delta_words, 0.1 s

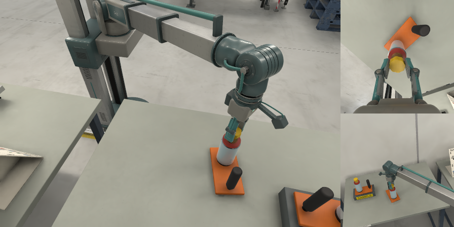R 185 474 371, 0 100 0, -71 0 -70, 38. Camera 644, 0 73 68, 100 0 0

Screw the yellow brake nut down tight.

R open 10
